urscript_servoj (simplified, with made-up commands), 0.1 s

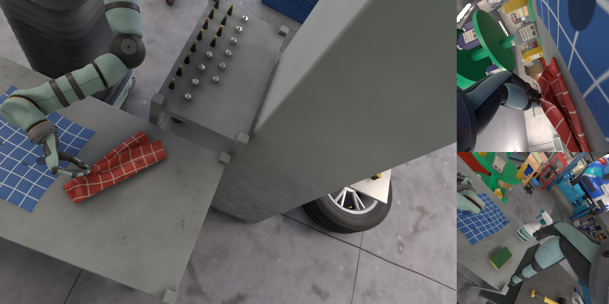R joints 141 44 -91 110 -110 93 -114, 405 23 1200, 0 0 -100, 100 0 0, 81, tips 13 -10 103, 18 89 104, 3 90 105. L joints 56 47 -54 76 30 -123 78, 597 440 940, -16 91 -39, -93 -28 -25, 0, tips 12 -33 105, 19 -42 106, 3 -41 106. Torso joints 251. Camera 775 655 1765, -43 11 -90, -33 90 27
right: servoj([2.4681, 0.7753, -1.5855, 1.9146, -1.9211, 1.6247, -1.9810])
right: rq_move(0)
right: set_thumb([0.013, -0.010, 0.103])
right: set_index([0.018, 0.089, 0.104])
right: set_middle([0.003, 0.090, 0.105])
left: servoj([0.9696, 0.8155, -0.9476, 1.3326, 0.5291, -2.1397, 1.3661])
left: rq_move(255)
left: set_thumb([0.012, -0.033, 0.105])
left: set_index([0.019, -0.042, 0.106])
left: set_middle([0.003, -0.041, 0.106])
set_torso([0.251])

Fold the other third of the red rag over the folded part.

right: servoj([2.4669, 0.7748, -1.5857, 1.9152, -1.9215, 1.6239, -1.9799])
left: servoj([1.0173, 0.7725, -0.9567, 1.2323, 0.5302, -2.0499, 1.3448])
left: set_thumb([0.013, -0.043, 0.102])
left: set_index([0.018, -0.036, 0.104])
left: set_middle([0.004, -0.037, 0.104])
